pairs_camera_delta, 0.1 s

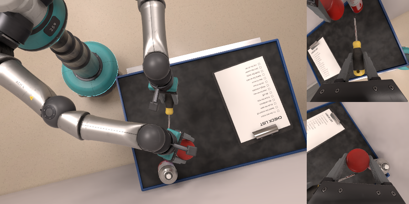R 107 156 816, 49 29 82, -37 92 -10, 64. L 54 -5 846, 20 37 91, -96 -8 25, 32. Camera 1005, 0 -10 -100

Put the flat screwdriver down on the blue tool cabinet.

R: position x=+7 y=-9 z=+39 rotation rx=+0.5 ry=+0.9 rz=+3.9 grip=-9 | L: position x=-5 y=+0 z=+28 rotation rx=-5.5 ry=-6.6 rz=-0.9 grip=-32
